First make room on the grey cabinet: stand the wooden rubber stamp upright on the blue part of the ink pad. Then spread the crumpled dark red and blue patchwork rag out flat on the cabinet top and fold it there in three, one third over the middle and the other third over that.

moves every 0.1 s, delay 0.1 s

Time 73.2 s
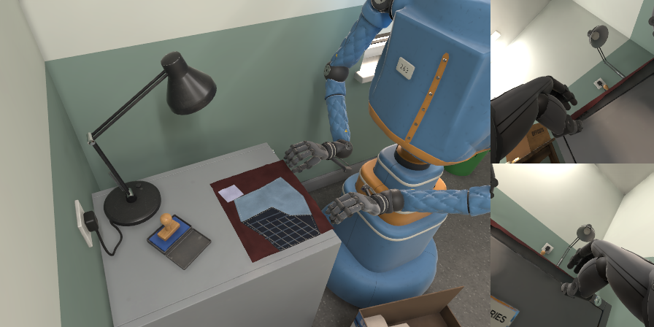C544 R543704462418542462462409482029t517524624i526569625m506570624r485570621e588660549 L567703409417542463539591517029t517476624i526431625m506431625r485430621e675664399

R495502498t500502500i500498500m500497500r500498500 L495500498t500498500i500502500m500502500
R495501498t501510498i499492499m500495499 L495498497t501491498i499507499m500505499
R495501498t499495502i500501501m500500501 L495498497t500505502i500499501m500501501
R494502498t500502500i500498500m500499500r500496500 L495499498
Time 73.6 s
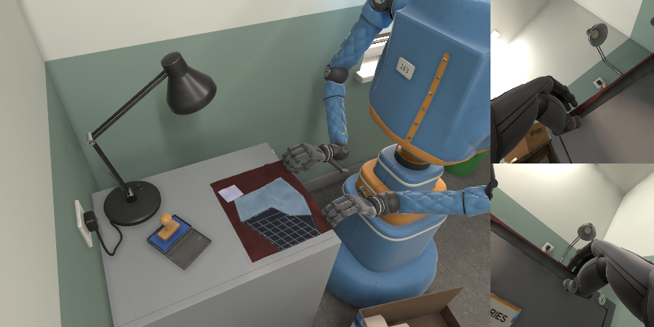C544 R541705461417542462462409482020t517531623i525566624m506568624r486567621e588661546 L565704408417542463539591517020t517470623i525434624m506432624r486433621e672664399

R493503498t499497501i500502500m500498500r500497500 L495499498t499503501i500500501m500502500r500503500
R496501499t500503501m500495500r500495500 L497498499t500496500i500504500m500506500r500505500
R500500500i500499500r500495500 L500497500t500495500i499505500r500505500
R501499501t500504500i500501500m500499500r501494500 L501497501t500495500i499506500m500505500r500505500
